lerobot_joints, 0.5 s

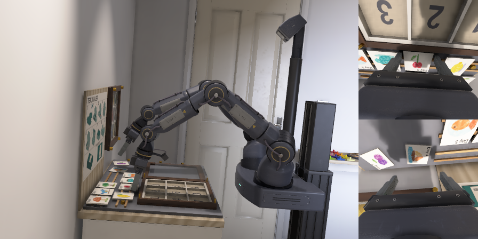R joints -19 59 -22 60 -7 35 10, 730 -134 954, 50 1 -87, -1 100 0, 110. L joints -14 58 -15 72 -12 42 13, 634 149 878, 21 0 -98, 0 100 -1, 85. Torso joints 536. Base. Camera 521 1636 1332, -3 -99 -11, -100 2 8
{"right_j1.pos": -19.0, "right_j2.pos": 59.2, "right_j3.pos": -22.1, "right_j4.pos": 60.4, "right_j5.pos": -6.7, "right_j6.pos": 35.0, "right_j7.pos": 10.3, "right_grip.pos": 100, "left_j1.pos": -14.2, "left_j2.pos": 57.5, "left_j3.pos": -15.3, "left_j4.pos": 71.9, "left_j5.pos": -11.8, "left_j6.pos": 41.9, "left_j7.pos": 13.1, "left_grip.pos": 77, "t1.pos": 536.2, "forward.pos": 0.0, "left.pos": 0.0, "turn_left.pos": 0.0}

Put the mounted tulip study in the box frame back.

{"right_j1.pos": -18.9, "right_j2.pos": 59.2, "right_j3.pos": -22.1, "right_j4.pos": 60.3, "right_j5.pos": -6.7, "right_j6.pos": 35.1, "right_j7.pos": 10.3, "right_grip.pos": 100, "left_j1.pos": -14.1, "left_j2.pos": 57.8, "left_j3.pos": -15.3, "left_j4.pos": 71.7, "left_j5.pos": -11.8, "left_j6.pos": 41.8, "left_j7.pos": 13.0, "left_grip.pos": 65, "t1.pos": 536.2, "forward.pos": -0.1, "left.pos": 0.0, "turn_left.pos": 0.0}
